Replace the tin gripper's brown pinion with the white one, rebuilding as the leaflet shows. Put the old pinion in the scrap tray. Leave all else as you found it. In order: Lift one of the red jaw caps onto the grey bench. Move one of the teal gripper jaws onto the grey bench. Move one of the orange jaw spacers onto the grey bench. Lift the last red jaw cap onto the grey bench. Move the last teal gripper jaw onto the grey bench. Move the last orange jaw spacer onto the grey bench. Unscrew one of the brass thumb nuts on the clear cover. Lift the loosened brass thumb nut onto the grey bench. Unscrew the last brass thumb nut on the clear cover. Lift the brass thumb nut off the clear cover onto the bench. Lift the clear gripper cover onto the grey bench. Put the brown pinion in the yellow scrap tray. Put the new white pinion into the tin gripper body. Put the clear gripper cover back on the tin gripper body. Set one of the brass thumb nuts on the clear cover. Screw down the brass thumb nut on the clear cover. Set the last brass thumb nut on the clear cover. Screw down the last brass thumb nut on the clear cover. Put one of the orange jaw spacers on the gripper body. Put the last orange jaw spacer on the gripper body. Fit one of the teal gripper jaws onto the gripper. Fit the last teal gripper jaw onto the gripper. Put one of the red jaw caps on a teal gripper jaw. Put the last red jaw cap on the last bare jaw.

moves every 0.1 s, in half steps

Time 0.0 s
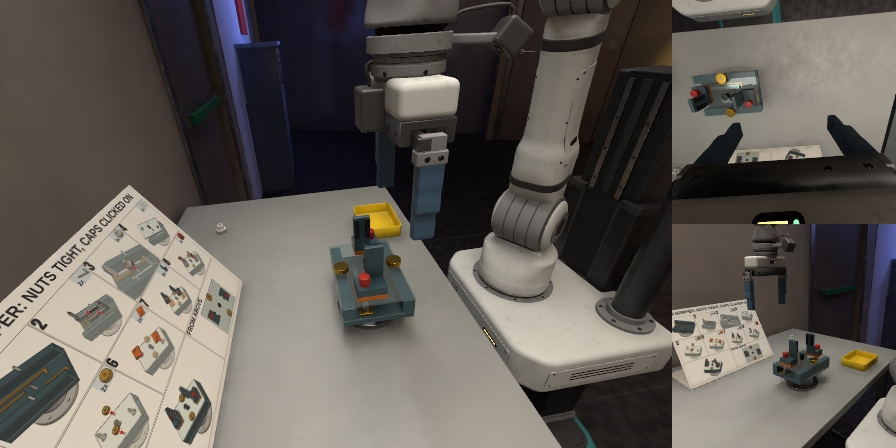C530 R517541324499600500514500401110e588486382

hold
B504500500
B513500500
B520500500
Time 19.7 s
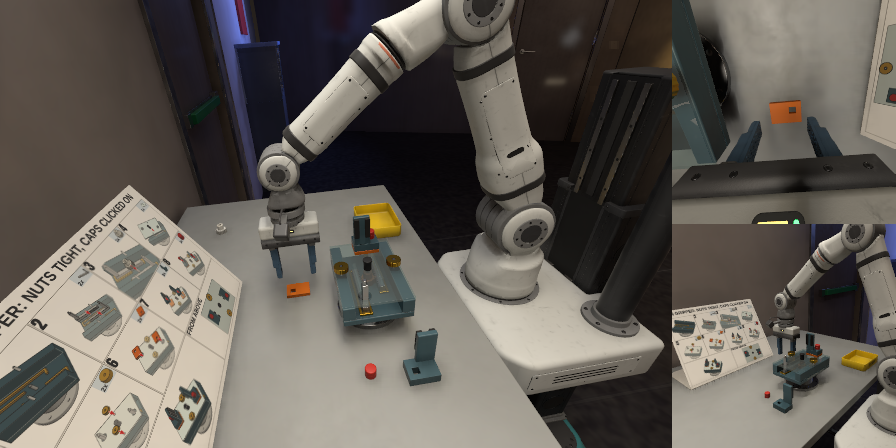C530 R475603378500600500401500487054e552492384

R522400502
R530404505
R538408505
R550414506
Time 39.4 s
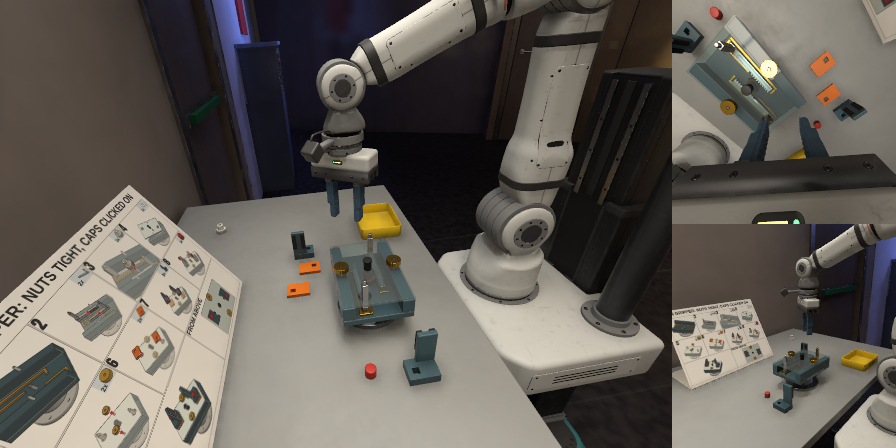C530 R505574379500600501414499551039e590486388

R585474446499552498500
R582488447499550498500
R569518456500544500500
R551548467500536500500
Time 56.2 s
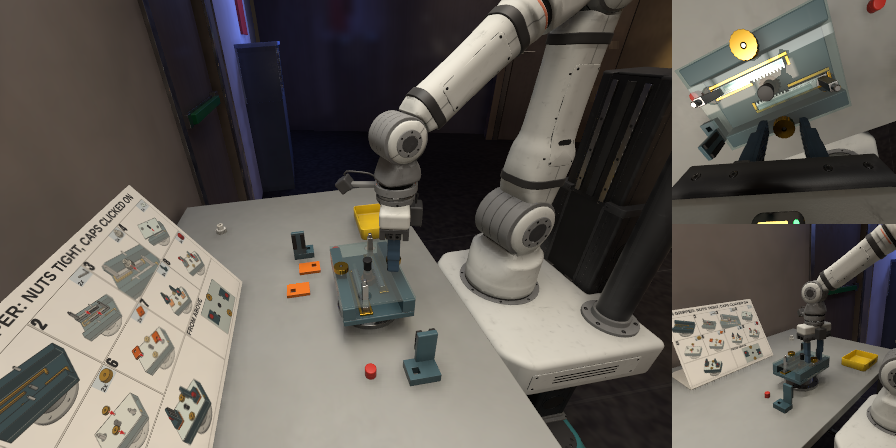C530 R523593366500600500529500596039e598486391

R500500500500620500500
R500500500500620500500
R500500500500618500500
R500498500500618500500
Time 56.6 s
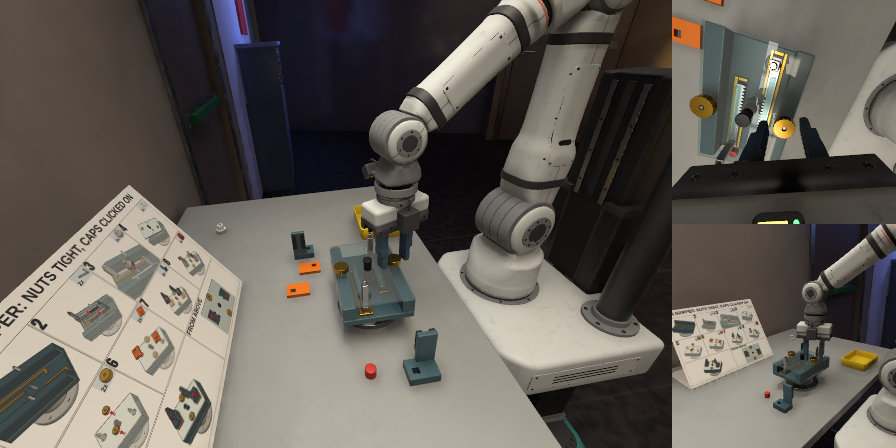C530 R523593366500600499593500538039e599486391

R500498500501620498500
R500500500501620498500
R500500500502618499500
R500500500502618501500
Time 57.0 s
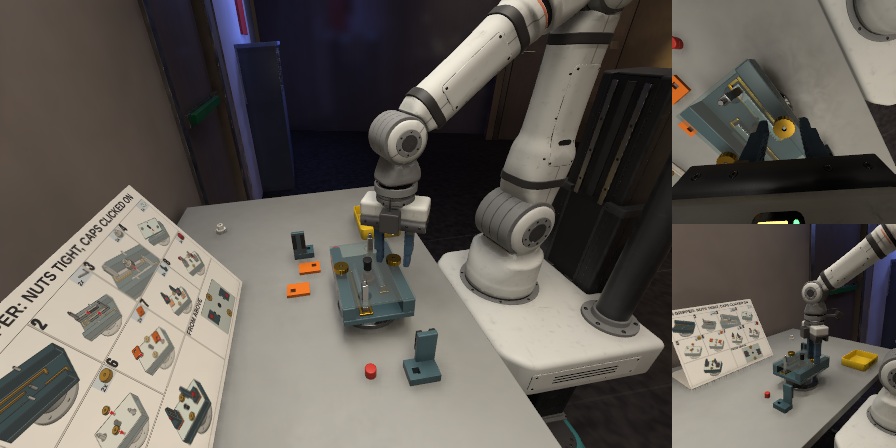C530 R523593366500600500588500452039e599486391

R500500500500620500500
R500500500500620500500
R500500500500618500500
R500500500500618500500
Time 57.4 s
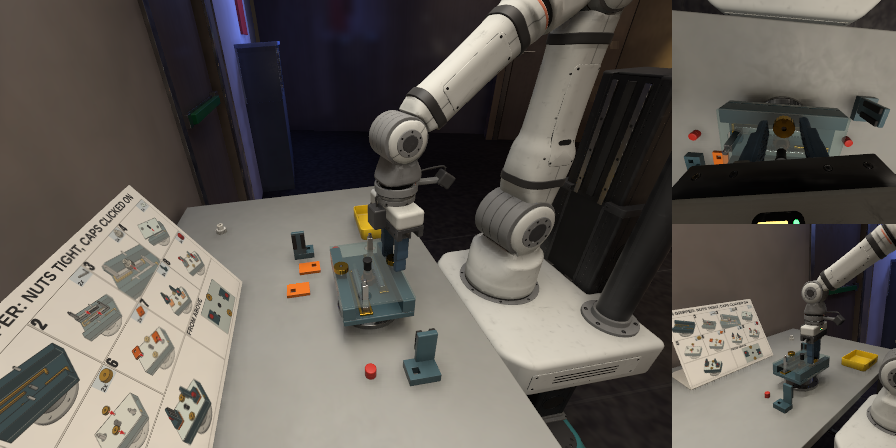C530 R523593366500600500519500402039e599486391

R500500500500620500500
R500500500501620498500
R500498500501618498500
R500498500500618500500
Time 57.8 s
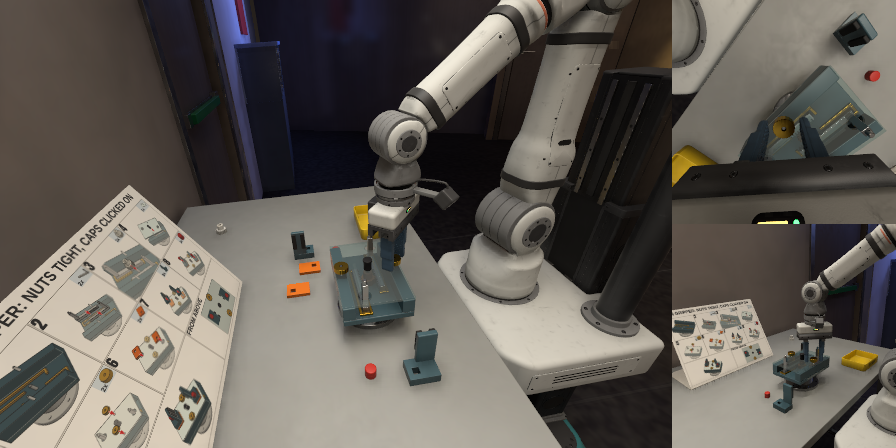C530 R523593366500600500436500423039e598486391

R500500500502620501500
R500500500502620501500
R500500500500610500461
R500500500500570500500
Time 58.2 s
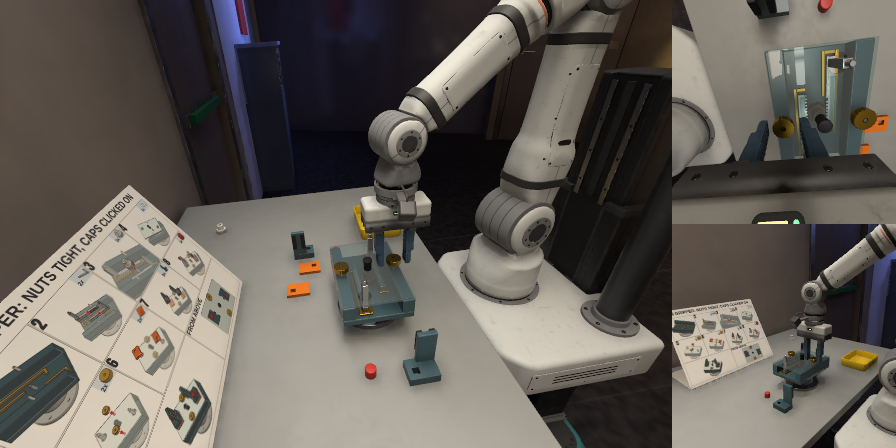C530 R523593366500600500400500499039e598486391

R500500500500526500500
hold
hold
hold
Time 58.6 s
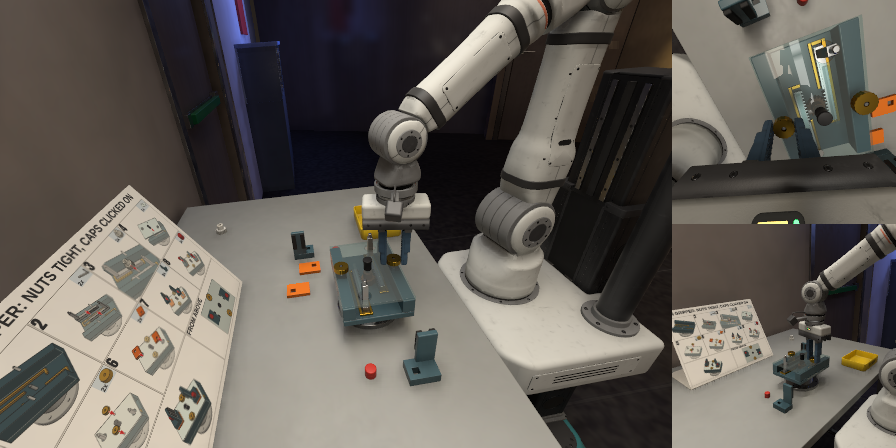C530 R523593366500600500401500510026e598486391

R500500500500492500500
R500498500500450500500
R500498500500406500500
R500498500500386500500
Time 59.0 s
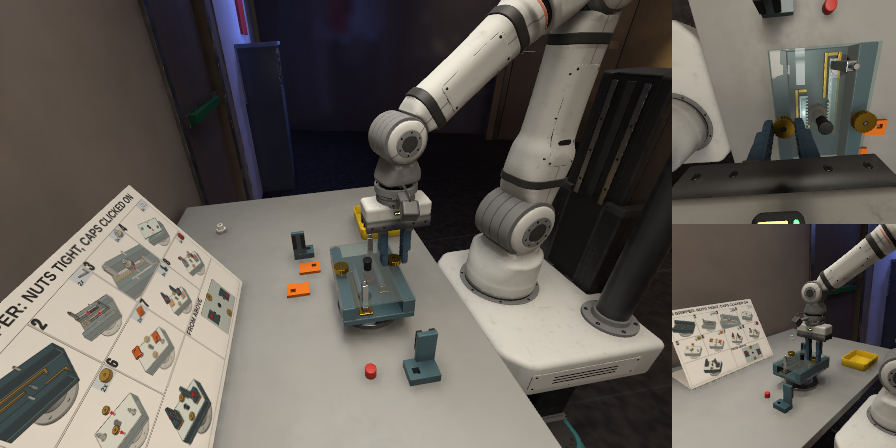C530 R523593366500600500403500475026e598486391

R500498500498382499500
R500498500498380499500
R500498500498380499500
R498496499499382502500
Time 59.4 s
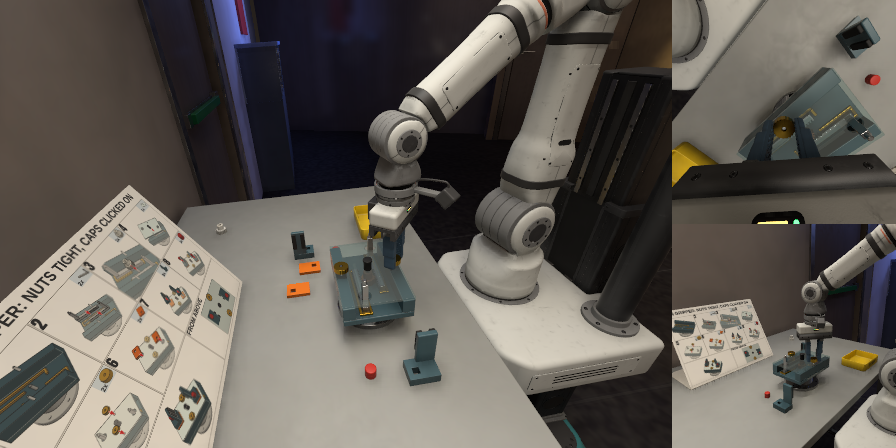C530 R523593366500600500458500409026e598486391

R498496499499382502500
R498496499498380499500
R498496499498380499500
R498496499498382501500
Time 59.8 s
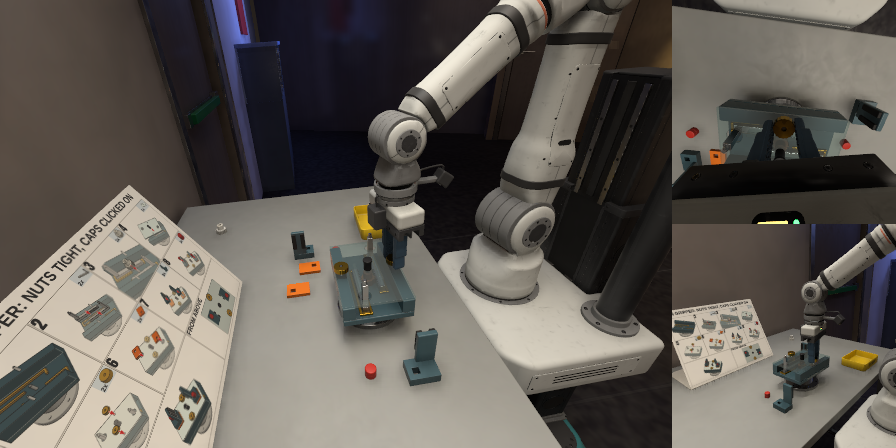C530 R523593366501600500543500410026e598486391

R500496500498380501500
R500496500500380500500
R500494500500382500500
R500494500498382499500
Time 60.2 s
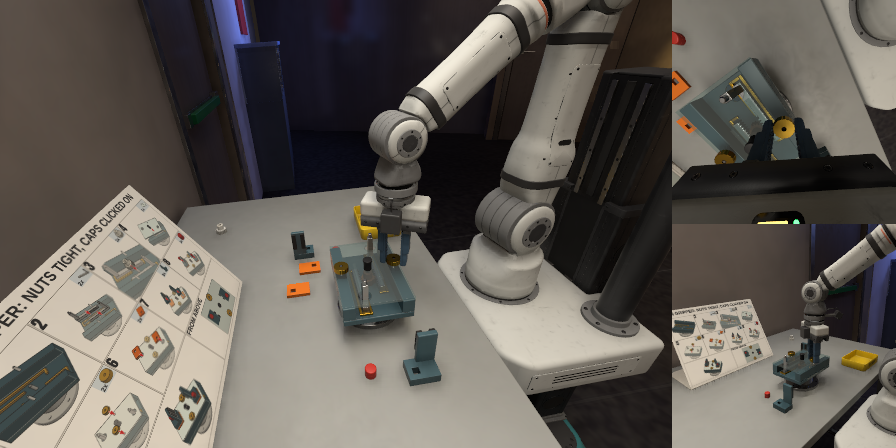C530 R523593366500600500597500476026e599486391

R500494500498380499500
R500494500498380499500
R500494500500380500500
R500494500500380500500
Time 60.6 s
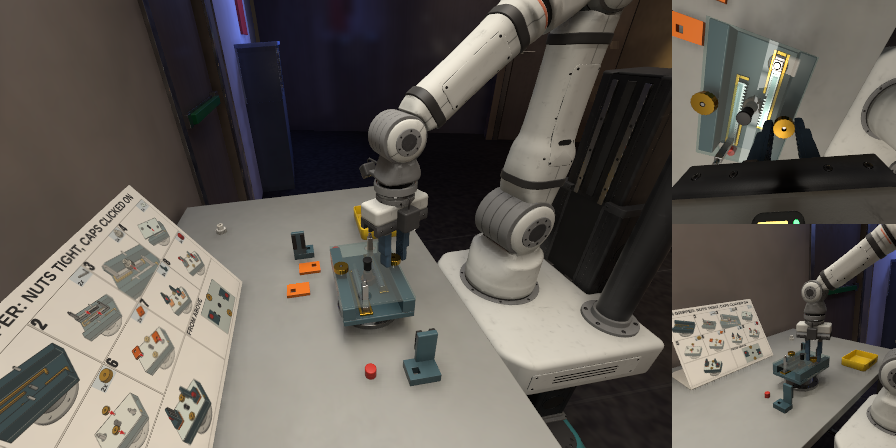C530 R523592366500600500580500560026e599486391

R500498500498382499500
R500498500498382499500
R500498500499388502500
R500498500499430502500
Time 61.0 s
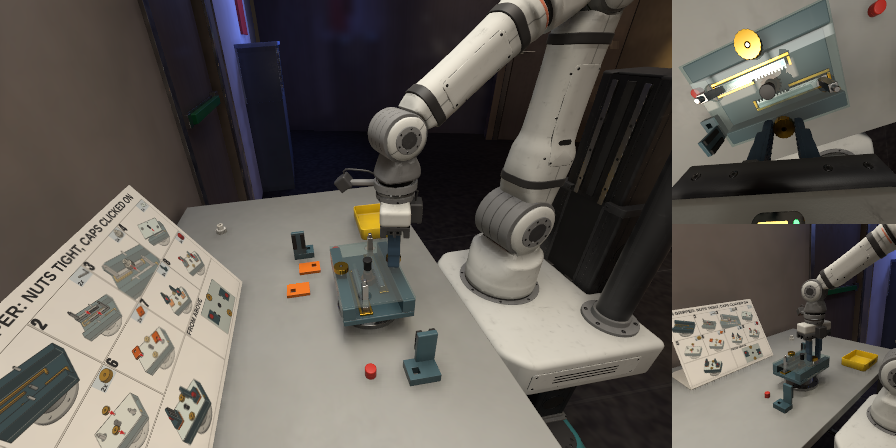C530 R523592366500600500506500600026e599486391

R500500500500474500500
hold
hold
R500476500
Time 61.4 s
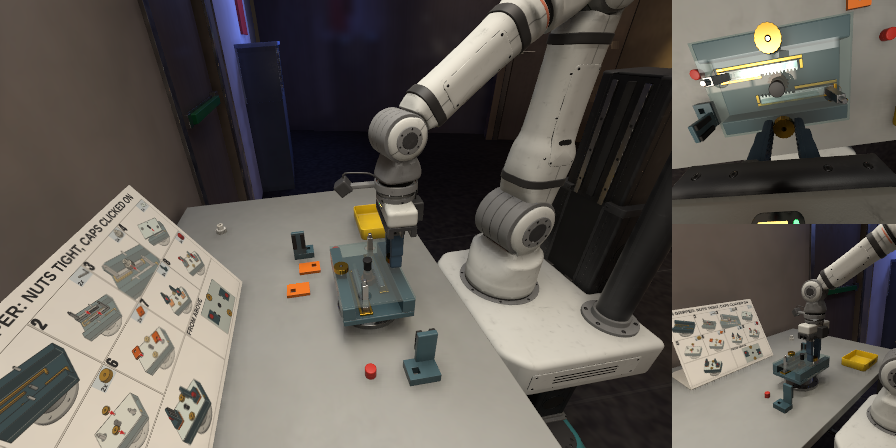C530 R523592366500600500494500600026e599486391

R492456500500508500500
R466458494500542500500
R436476490500582500500
R412490487501602498500
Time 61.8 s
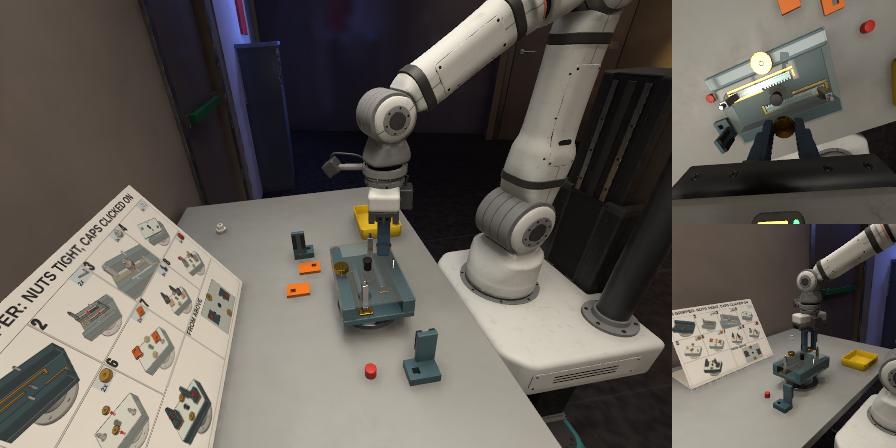C530 R516584365500600500525500597026e596486390

R402496486500610500500
R398502485502614501500
R398510487502616501500
R402526486501618502500
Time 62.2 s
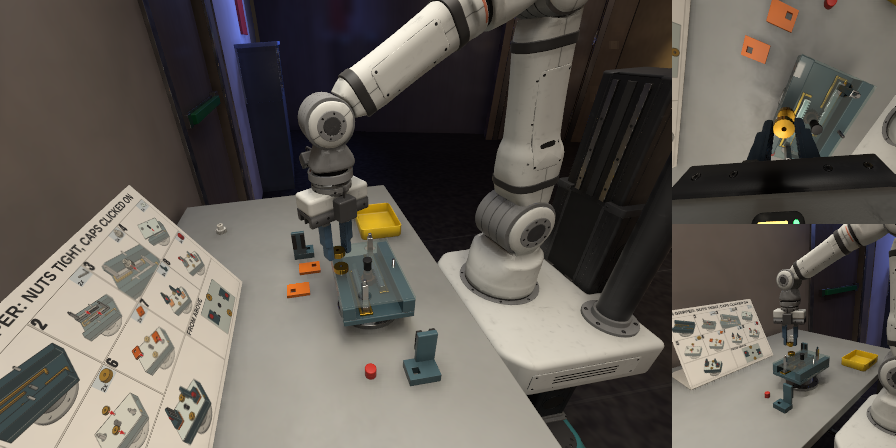C530 R495584363501600500589499546026e575486384

R410544486499618502500
R424564488499618502500
R438580492502616501500
R456590493502614501500
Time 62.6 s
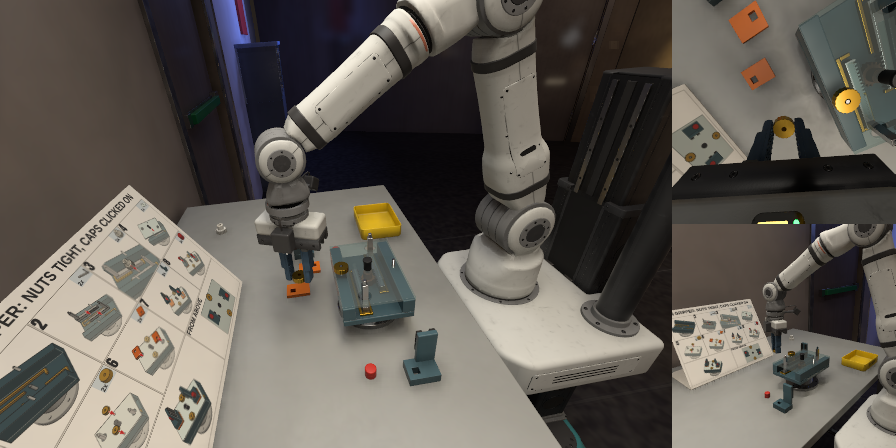C530 R478597361501600500592499462026e555492379

R472594496501612502500
R488580499499608502500
R496560499500598500500
R500538500500562500500
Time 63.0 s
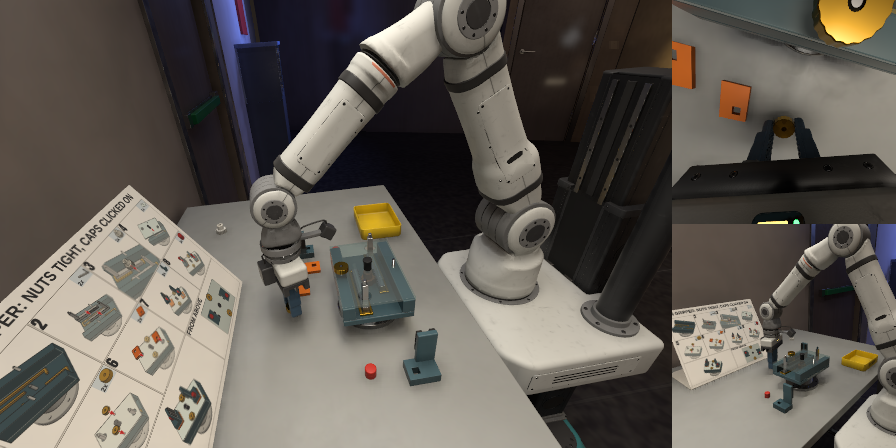C530 R474614360500600500538500407026e543497376

R500522500
R502508501
hold
hold
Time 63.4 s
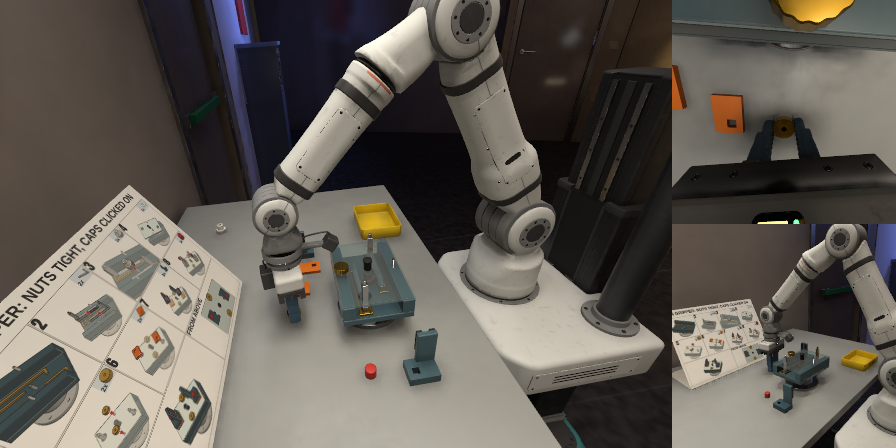C530 R474617360500600500528500404026e542498376

R502504501500500500515
R502504501500500500513
hold
hold
